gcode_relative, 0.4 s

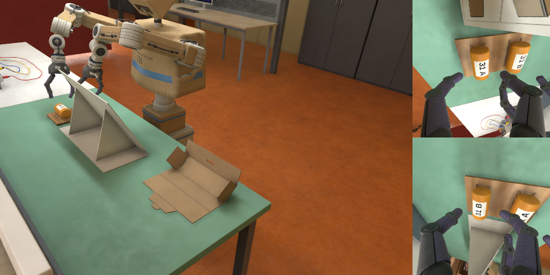R 506 -112 103, 19 28 -94, -98 -4 -21, 71, tips 0 -44 146, 0 43 146. L 398 -63 104, 20 -28 -94, 98 0 21, 71, tips 0 44 146, 0 -43 147. Base. Camera 949 1337 695, -60 -63 -49, -74 67 6

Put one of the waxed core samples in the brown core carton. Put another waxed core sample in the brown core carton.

T1 G91 G1 X9.2 Y14.4 Z-37.9 A0.1 B0.2 C-1.5 S71.4
T2 G91 G1 X8.6 Y-8.9 Z-38.0 A-0.1 B0.2 C0.8 S70.7
